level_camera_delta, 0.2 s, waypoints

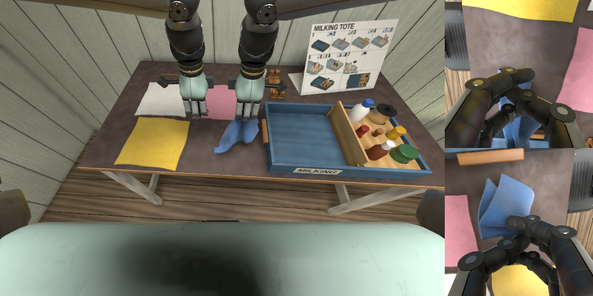R 73 380 362, 0 100 -2, -6 -2 -100, 0, tips 0 3 137, 23 -5 140, 0 14 148, -23 -5 139. L -77 381 373, 0 100 -1, 6 1 100, 0, tips 0 -6 138, 23 8 140, 0 -13 148, -23 9 139. Base. Head 0 58. Camera 1366, 0 85 53, 100 0 0

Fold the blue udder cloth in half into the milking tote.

R500486499501500500500t500514491i500498500m500478490r500499500 L499487499501500501500t500485490i500501500m500524489r500501500 B500500500
